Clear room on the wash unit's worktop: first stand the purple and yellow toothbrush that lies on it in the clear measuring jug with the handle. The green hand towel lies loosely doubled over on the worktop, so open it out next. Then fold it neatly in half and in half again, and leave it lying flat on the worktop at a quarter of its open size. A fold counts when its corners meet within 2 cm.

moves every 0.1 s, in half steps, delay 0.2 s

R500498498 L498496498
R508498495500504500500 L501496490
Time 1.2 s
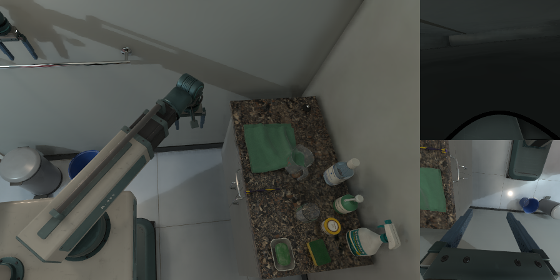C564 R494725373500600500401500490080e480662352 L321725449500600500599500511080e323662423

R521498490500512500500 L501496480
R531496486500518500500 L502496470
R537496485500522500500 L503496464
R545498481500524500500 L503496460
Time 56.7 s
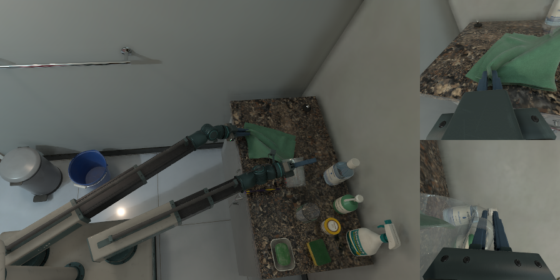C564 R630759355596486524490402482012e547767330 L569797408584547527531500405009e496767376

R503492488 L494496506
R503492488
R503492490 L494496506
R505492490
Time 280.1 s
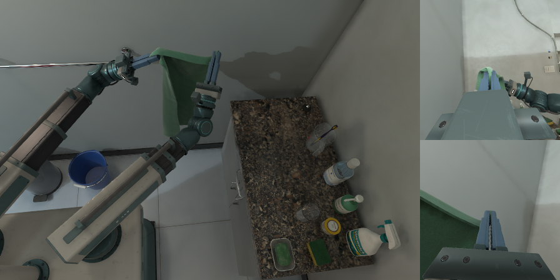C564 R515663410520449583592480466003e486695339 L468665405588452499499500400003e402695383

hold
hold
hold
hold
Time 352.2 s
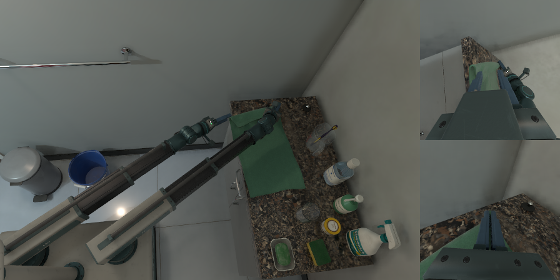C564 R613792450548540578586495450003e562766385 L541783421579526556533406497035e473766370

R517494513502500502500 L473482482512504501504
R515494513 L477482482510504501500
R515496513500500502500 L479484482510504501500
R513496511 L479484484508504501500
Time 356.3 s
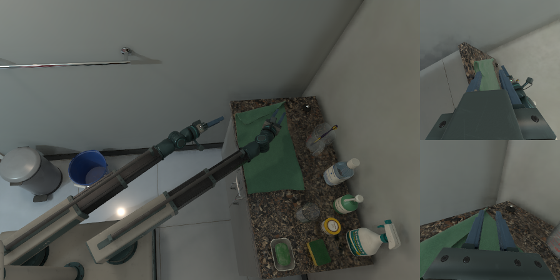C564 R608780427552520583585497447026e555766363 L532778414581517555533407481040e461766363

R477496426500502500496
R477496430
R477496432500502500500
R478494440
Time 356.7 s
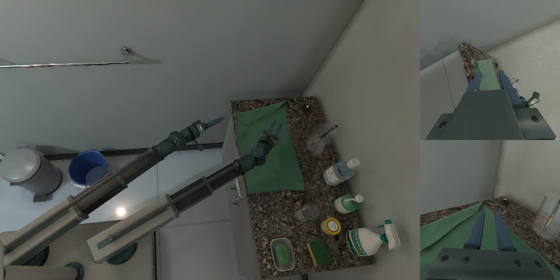C564 R603780411553521582584497446022e548766349 L532778414581517555533407481040e461766363

R482494449500502500500
R488496469
R497496490500500500503
hold
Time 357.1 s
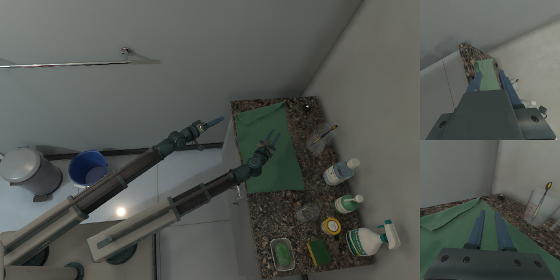C564 R598780399554521581583497445022e543766337 L532778414581517555533407481040e461766363

hold
R498494498500500500495
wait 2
R488500503498492502490
R477504506498484504500
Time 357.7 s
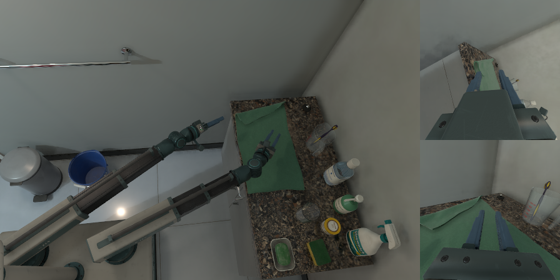C564 R599780399554521581584497445025e542766336 L532778414581517555533407481040e461766363

R473506510496478504497
R469508512496474504494
R467510514494472504500
R467512514494470504500
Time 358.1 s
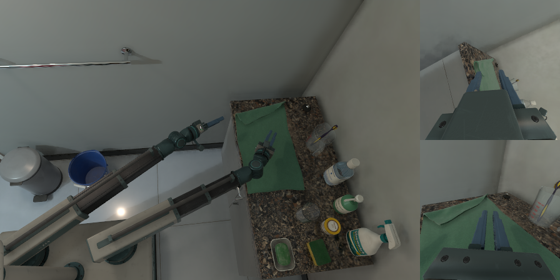C564 R595782400545523586589498454013e544766335 L532778414581517555533407481040e461766363

R467512516494470506500
R467514516492470505492
R471514518492470503500
R472514520492470501500
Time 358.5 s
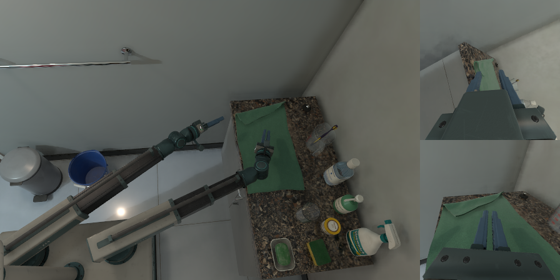C564 R588785404524529593597499475008e550766335 L532778414581517555533407481040e461766363

R474516520490470501500
R476516522490472501500
R480514523490476499500
R482514521490478499500
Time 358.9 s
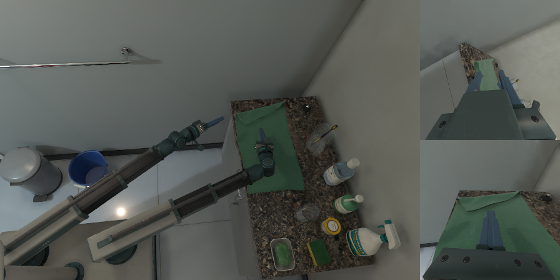C564 R582789408503536593600500497000e558766339 L532778414581517555533407481040e461766363

R484512521490478499500
R486512521492480499500
R487510519492484497500
R489508517492486497500
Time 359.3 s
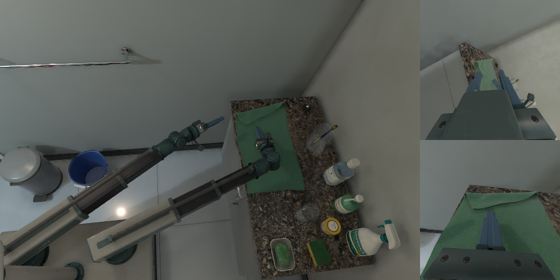C564 R579793414487542590599500515000e564766346 L532778414581517555533407481040e461766363

R491508515494488500500
R493506514494490500500
hold
hold
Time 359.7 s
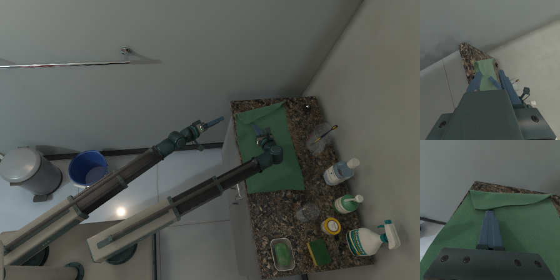C564 R576797418477547585597501526000e568766352 L532778414581517555533407481040e461766363

hold
R498496504
R495498510
R495498514498500498500
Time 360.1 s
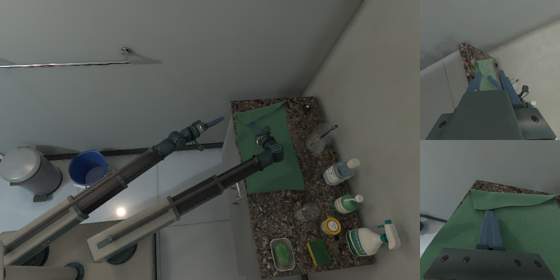C564 R576797419475549584596501528000e569766354 L532778414581517555533407481040e461766363

R495496514
R495494518500500500500
R492494521
R490494523
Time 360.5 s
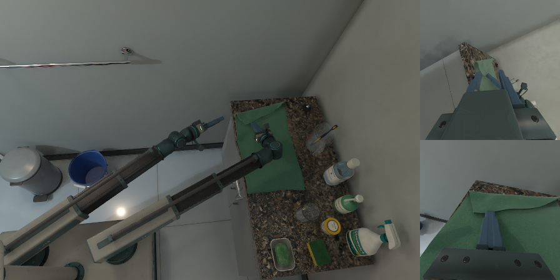C564 R575798422476549583596500528000e568766357 L532778414581517555533407481040e461766363

R490494525
R492494525
R492494523
R490494525
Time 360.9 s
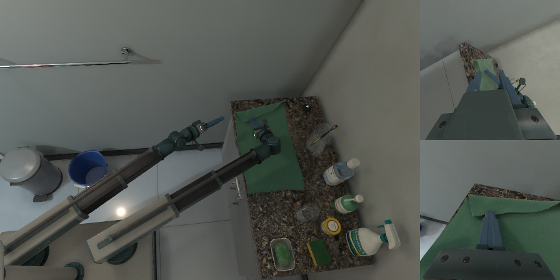C564 R573798428475550583596500528000e567766362 L532778414581517555533407481040e461766363

R488492527
R490492527
R490494527
R490494527
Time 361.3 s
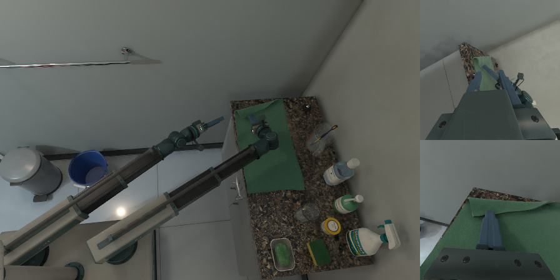C564 R572798434475549583596501528000e566766367 L532778414581517555533407481040e461766363

R490494525
R490494523
R492494521
R493494520
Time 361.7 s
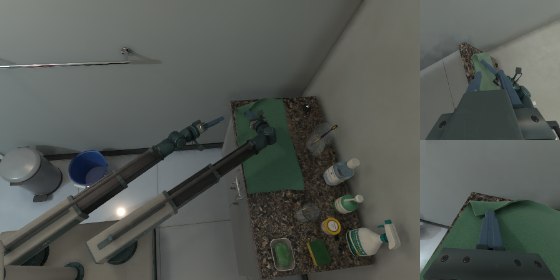C564 R570798440476549583596500528000e565766373 L532778414581517555533407481040e461766363

R493494518
hold
hold
hold
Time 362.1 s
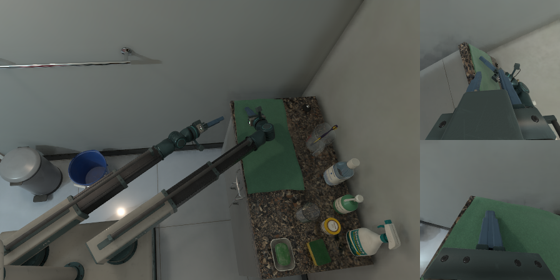C564 R569798445475549583596501528000e564766377 L532778414581517555533407481040e461766363

R498488498504500500500 L498496498502500500500
R498484498506500500514 L498496498504502502500
R498482496506500502507 L498496496504502502500
R498480496508502503500 L498496498504500502500
R500478496508502503500 L500494498506502502500
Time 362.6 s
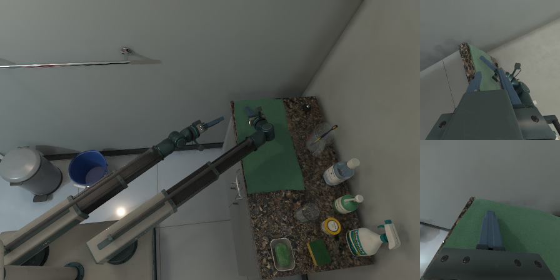C564 R569797445475548584596500528000e563766377 L532778414582517555534408480040e461766363

R498478496508502503509 L500494498506502504505
R500478494508502501500 L498496498506502504500
R501478492508502501506 L500496496508502505500
R503480490506502502500 L500496496508504505500
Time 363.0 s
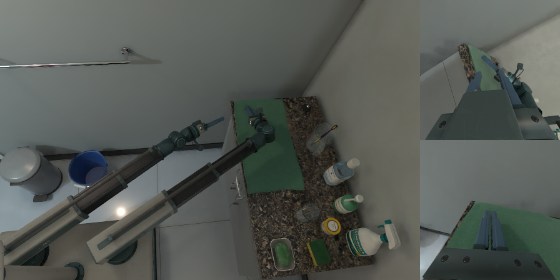C564 R569794444476543587596501527004e563766375 L532778414582517555535410476040e461766363

R503482490506502502503 L500496494508504505500
R503486488504504500500 L501496492508504505500
R505488484504506500504 L503496490510504507500
R512488477504508500500 L505496488512506507500
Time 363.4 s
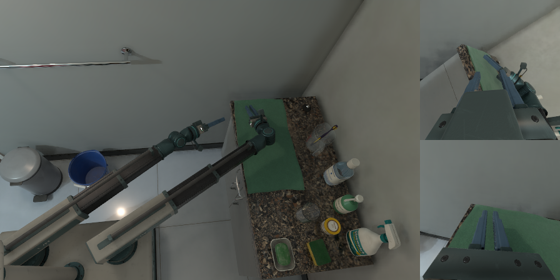C564 R570791443476538590597501525012e563766372 L532778413582517554538413470045e461766363

R516488471504512500503 L507496484512508507500
R521488465502514500500 L509496481512510507503
R525488460502516500505 L510498477511510509500
R530488452502520500500 L512500473513512509500
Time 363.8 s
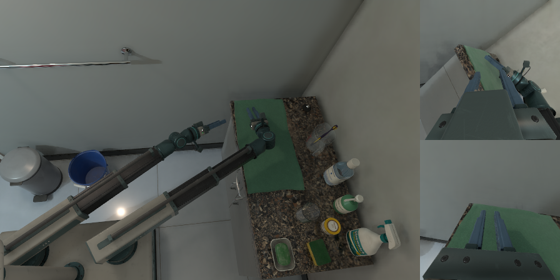C564 R572789438482536592598500519019e562766366 L534778411584518552541417462045e461766363

R532490448502522500504 L514500469513514509500
R534490442502524500500 L516500467515516509504
R539490437502526500504 L519502465515518511500
R543488435502526500500 L519502461515518511500
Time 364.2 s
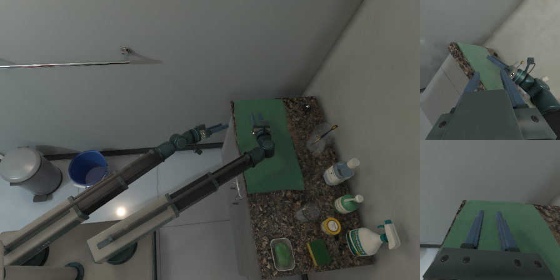C564 R579788428496534594600500505028e560766356 L536779405587519546542425450048e462766361

R545490431502528498504 L521502457517520509500
R547492427502530498500 L521502453517522509500
R548492423502530500504 L521502453517522509500
R546492425502528500500 L522502451518522507500
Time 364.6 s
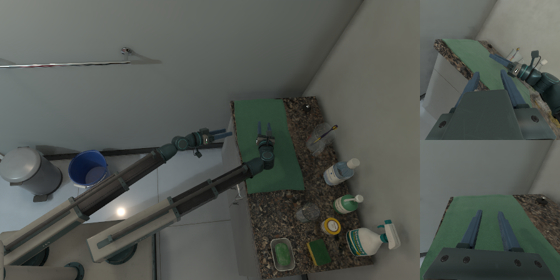C564 R588787414515532594599500484036e557766344 L541780397591521535540435435049e464766359

R543492427500530498503 L524502450518522507500
R539494431500528498500 L524504450518522507500
R537494431500526500500 L522506449518522507500
R535494434500524500500 L520504451518522507500
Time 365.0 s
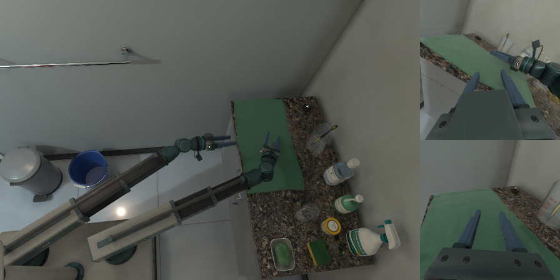C564 R599787398535531588593500463043e553766332 L546781386595523523532447421049e467766357

R532494442500522500503 L519504453518522505504
R528494448500522500500 L519504453516522505500
R526494452500520500500 L517502455514520505500
R524496452500518500500 L517502459514520503500
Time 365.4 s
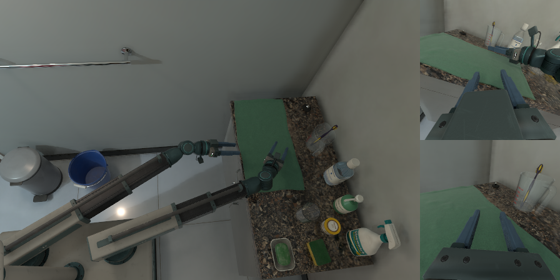C564 R607786384551531580585500447046e551766324 L551783376596526510520460411049e470766355

R522498451498516500500 L517502461514520503500
R519500453498516500500 L517504461514518503500
R519500455498516502503 L515504463512518503500
R519500457498516502500 L513504463512518503500
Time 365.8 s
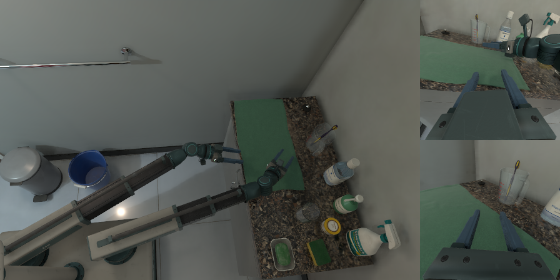C564 R612787373561531573576500435046e550766319 L556785367596528498507471405053e474766354

R519500457498516502504 L513504461512518503503
R517500461498514502500 L513504463512518503500
R517500463498514502500 L515504465510518503500
R515502465498512502500 L513504465510518503496
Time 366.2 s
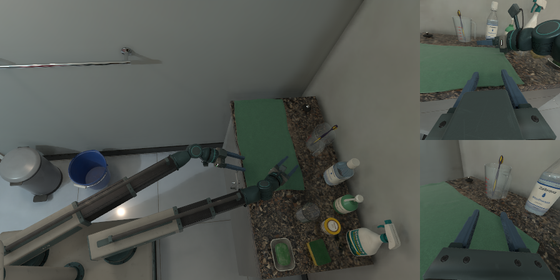C564 R617788363569533564568500427050e550766315 L559787358594531488494480402053e478766352

R515502465498512502500 L511504465510518503500
R513502465498512502500 L511504465510518503500
R510502467498512504504 L510504467510516503506
R510502471498510504500 L510504469508514503500
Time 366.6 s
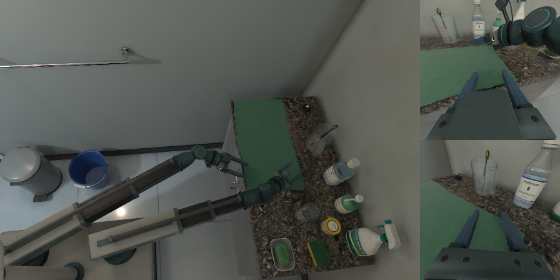C564 R621789356574535557561500421050e550766312 L562788351591534478481487403056e483766351

R510502473498510502500 L510504471508514501500
R510502475498508502500 L510504473508514501500
R508502477500508502505 L508504475508514501500
R508502479500508504500 L508502473506514500500
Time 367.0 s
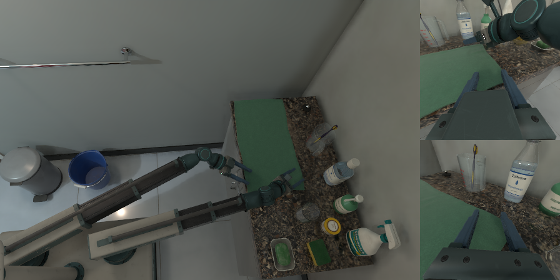C564 R623791349578538550554500416050e550766310 L565790344588537470470494405052e488766350

R507500480498506502497 L508502475506512500500
R507500480498506502500 L508502477506510500500
R505500482498506502500 L505502480504510500500
R501498490500504502507 L503500488
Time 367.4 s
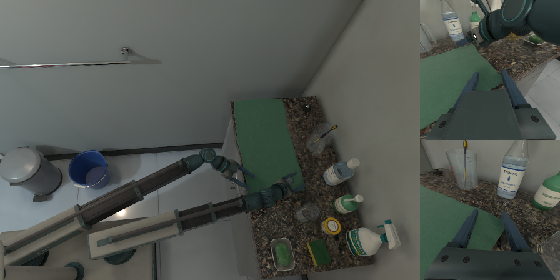C564 R625792344580540546550500413055e551766309 L567792338584539463460498408052e492766349

hold
L498496500500500500500
hold
hold
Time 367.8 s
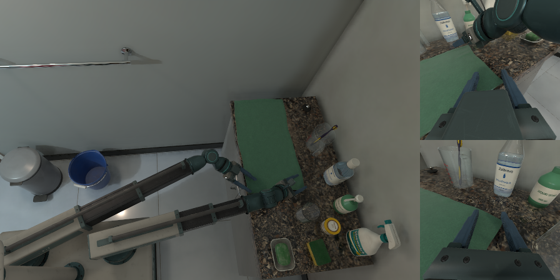C564 R626793342580541543547501412052e551766308 L568793336582541460456500410052e494766348

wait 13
R500498498498500502500 L498500498502500502500
R500504498498500504500 L500504500502500504500
R500506500498500506500 L500508500504500506500
R498508500498500506500 L498512500504500506500
R498510500496500506500 L498512498503500508500
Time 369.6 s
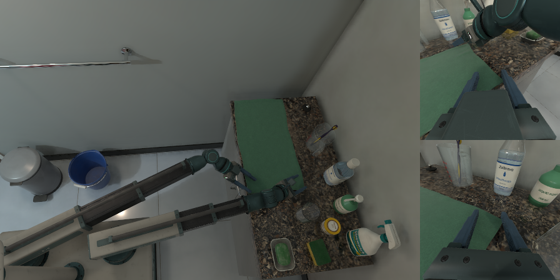C564 R627794342580543543547501412052e552766308 L568794336581543461457500410052e495766348

R498510498495500508500 L498512500503500508500
R498512498495500508500 L498512500503500508500
R498510500496500506500 L498512500506500506500
R498506500498500506500 L498510500504500506500
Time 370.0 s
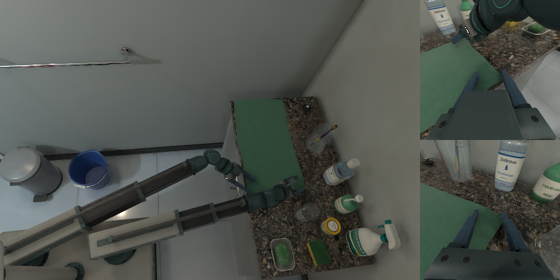C564 R627797342577548541547500412052e553766309 L568797336579548462457500410052e496766348

R498504498 L498506500502500506500
R498500498498500502500 L498502500
hold
hold
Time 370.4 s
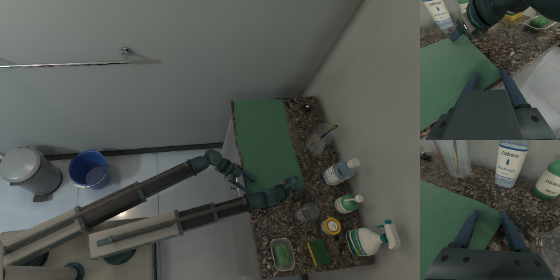C564 R626799342575552540547500412052e555766310 L568800336577552463457500410052e498766347

R500498500500500502496 L498500500502500500496
R500498500500500502490 L498498500500500500490
R500498500500500500490 L498498500500500500490
hold
L500498500500500500503
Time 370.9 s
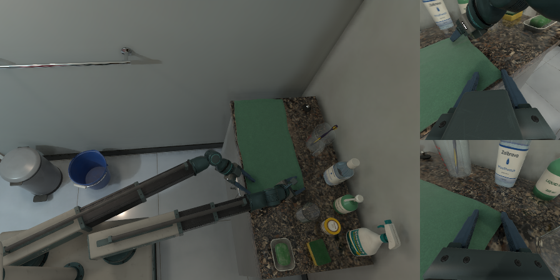C564 R626799342575552540547500412050e555766310 L568799336577552463457500410050e497766347

R500498500500500502496 L500498500500500500497
R498498502
R498498504498500500493 L498498500500500500490
R498498504 L500498502500500502490
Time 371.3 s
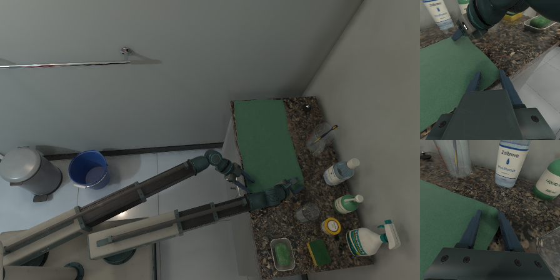C564 R626799342575552541547501412039e555766310 L568799336577552463457500410042e498766347

R498498504500500502493 L500500504500500502492
R498498506 L500498506
R496498506500500500494 L501498508502500500490
R495498508 L501498508
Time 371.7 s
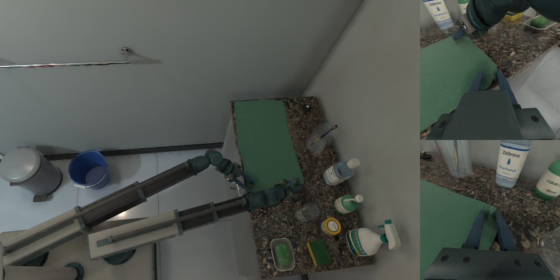C564 R626799343575552540547500412025e555766310 L568799336577552463456500410032e498766348

R495498508500500500493 L502498506500500500490
R495498508 L501498508500500500490
R495498508498500500496 L502498506500500500497
R495498510 L502498506
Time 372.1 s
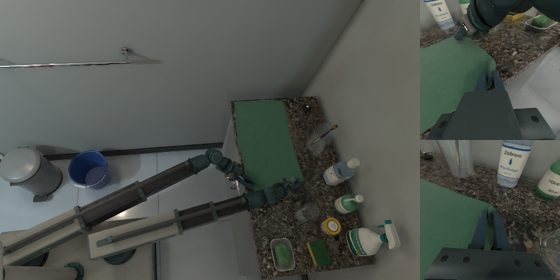C564 R625799344575552540547501412013e554766311 L569799338577552463456500410012e499766349

R495498508500500502497 L502498506500500500497
R497498508 L501498508
R497498508 L502498506
R495498508 L500500506
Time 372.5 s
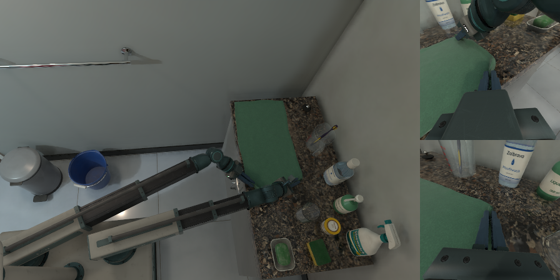C564 R625799345576552540547500412005e553766312 L570799339577552463456500410005e499766350

R496498506 L500498506
R498498506500498502490 L500498504500500500490
L500498504
hold
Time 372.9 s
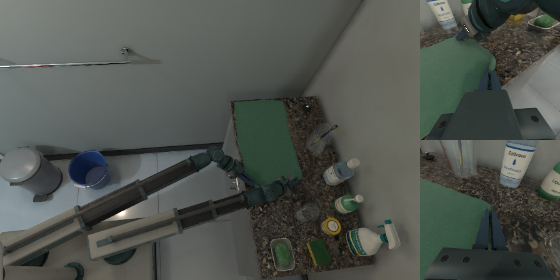C564 R624799346576552540547500412005e553766313 L570799340577552463456500410005e500766351

L500498504
R498498502
hold
hold
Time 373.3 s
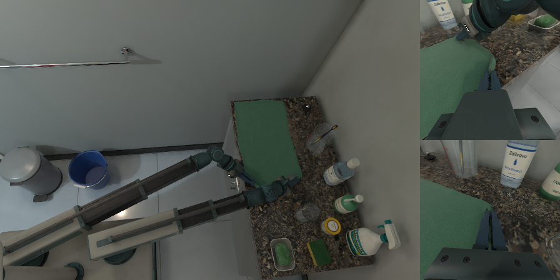C564 R624799346575552541547501412004e553766313 L570799340577552463456500410004e500766352

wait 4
R498496502 L498496500
R498486502e502486504 L498486500e502486498
R498470502e502472504 L500470500e502472500
R498454500e500462502 L498454500e502462500
R498442500e498456500 L496444500e498456502
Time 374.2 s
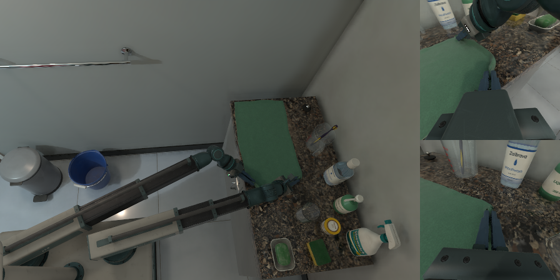C564 R624799347575552541547501412004e553765313 L570799341577552463456500410004e500765352

R498436500e496456500 L498438500e498456502
R498440498e498456500 L498442500e500456502
R498442498498500502500e500458500 L498444498e500458500
R498444498e500456500 L498444498e500456500
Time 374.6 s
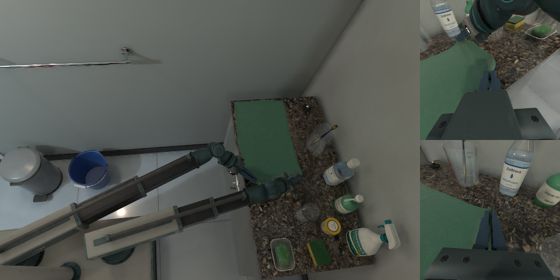C564 R624788347575551541547501412004e552756314 L570788341577551462456500410004e500756352

R498446500e502458502 L498446500e502458500
R500448500e504458502 L498450500e502458500
R498446500e502458500 L498448500e502458500
R498446498e502456500 L498448498e502456500
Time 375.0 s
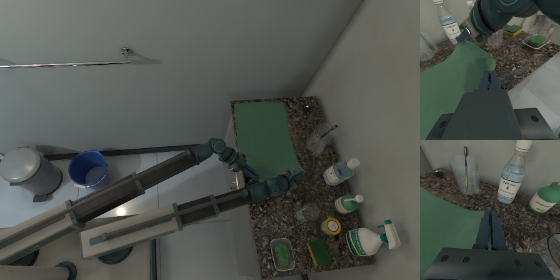C564 R624778347576551541547500412004e552746313 L570778341578550462456500410004e499746352

R498454498e504458502 L498456498e504458498
R498468500e506466502 L498468498e506466498
R498482500
hold
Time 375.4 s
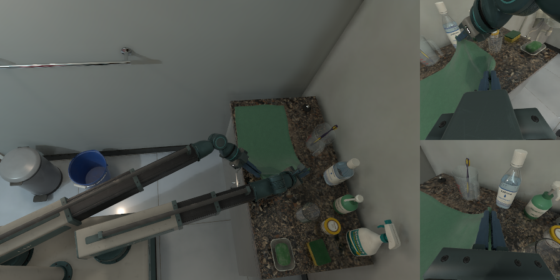C564 R624769347575552541547500412004e553736313 L570769341577551463456500410004e500736352

hold
hold
hold
hold
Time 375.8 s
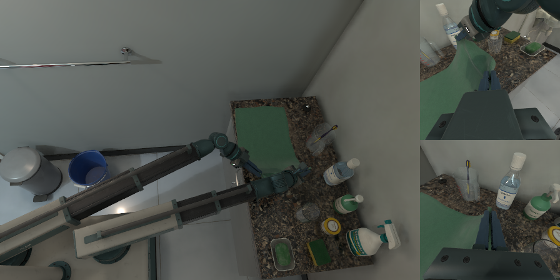C564 R624767347575552541547500412004e553734314 L570767341577552463456500410004e500734352

R500486496500500496500 L500488498498500496500
R501480492503498492500 L500480496496502494500
R501474492503498490500 L500474494497502490500
R501470492503498488500 L501470490495502490500
R501468492503496486500 L503468490493502487500
R503464492503496484500 L505464490493502485500
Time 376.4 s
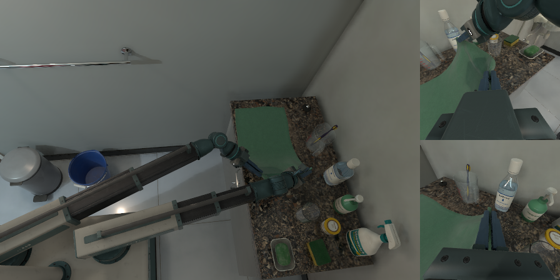C564 R625765346577548542548499412004e552734312 L571765340579548461455500410004e499734352

R505462490505496484500 L503462490493504485500
R505460488505496482500 L503462488493504485500
R505458486505496482500 L503460486491504485500
R505456486505496480500 L503456484491504483500
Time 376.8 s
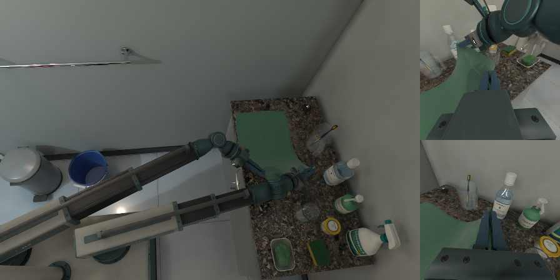C564 R625758344581538545550496414004e550734309 L572758338582537457454500411004e498734352

R505454488503496480500 L503456484491504483500
R505454488505496480500 L503456484491504483500
R505454486505498482500 L503454484491504483500
R503456486505498480500 L503454484491504483500
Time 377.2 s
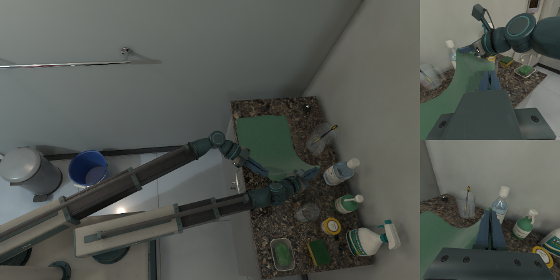C564 R627750341584525549552492415004e550734305 L573750335585525453451500413004e498734352

R503456486503498480500 L503456486491504483500
R503456488503496482500 L503458488491504485500
R503458488505496482500 L503458488491504485500
R503460488505498484500 L503460488493504485500
